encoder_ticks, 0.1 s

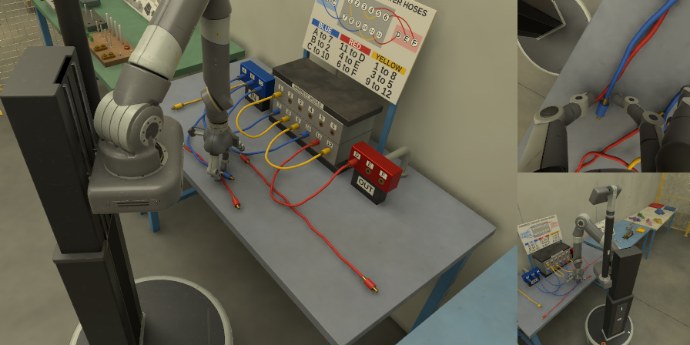R joints -53 42 2 134 -43 6 30, 269 282 25, 3 -2 -100, 42 91 -1, 28, tips 0 -27 176, 30 124 157, 0 25 179, -30 124 157. Torso joints 866. Base. Camera 228 -830 1026, 11 73 -67, 99 -11 5
1441,2529,2069,3577,1555,2112,2390,28,0,-27,176,30,124,157,0,25,179,-30,124,157,866,0,0,2048

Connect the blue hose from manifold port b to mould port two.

1447,2533,2071,3568,1598,2120,2431,28,0,-27,176,30,124,157,0,25,179,-30,124,157,866,0,0,2048
